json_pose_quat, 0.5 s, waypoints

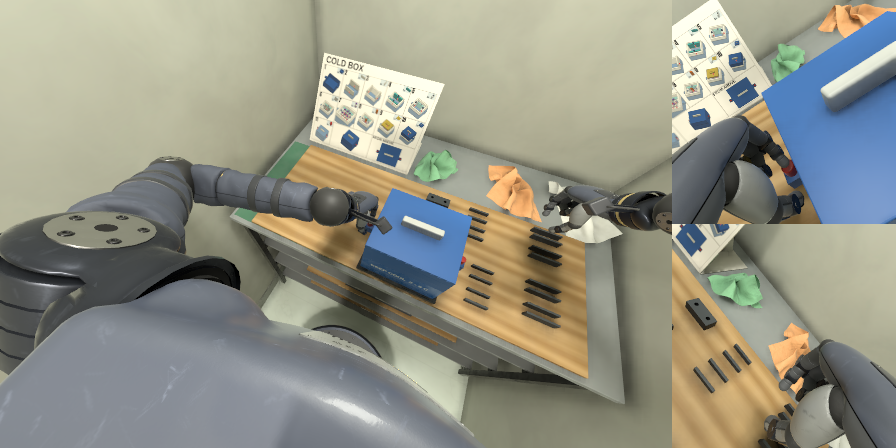R 593 -289 205, 0 0 -100, 94 35 0, 17, tips 15 24 124, 15 70 126, 6 43 74, -10 40 66, -21 39 60. L 431 99 131, 2 -18 -98, -100 5 -3, 17, tips 15 -25 124, 15 -69 125, 6 -43 74, -10 -40 66, -21 -39 60. Base. Camera 107 30 685, 45 23 -87, 45 -89 0
{"right": {"position": [0.593, -0.289, 0.205], "rotation": [0.001, -0.569, -0.823, -0.001], "gripper": 0.017, "thumb": [0.015, 0.024, 0.124], "index": [0.015, 0.070, 0.126], "middle": [0.006, 0.043, 0.074], "ring": [-0.010, 0.040, 0.066], "little": [-0.021, 0.039, 0.060]}, "left": {"position": [0.431, 0.099, 0.131], "rotation": [0.054, 0.684, -0.724, 0.072], "gripper": 0.017, "thumb": [0.015, -0.025, 0.124], "index": [0.015, -0.069, 0.125], "middle": [0.006, -0.043, 0.074], "ring": [-0.010, -0.040, 0.066], "little": [-0.021, -0.039, 0.060]}, "base": [0.000, 0.000, 0.000]}

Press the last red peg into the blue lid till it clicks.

{"right": {"position": [0.595, -0.289, 0.205], "rotation": [0.002, -0.569, -0.823, -0.001], "thumb": [0.015, 0.025, 0.124], "index": [0.015, 0.070, 0.125], "middle": [0.006, 0.044, 0.074]}, "left": {"position": [0.468, 0.141, 0.185], "rotation": [0.050, 0.658, -0.750, 0.045], "ring": [-0.010, -0.041, 0.065]}}
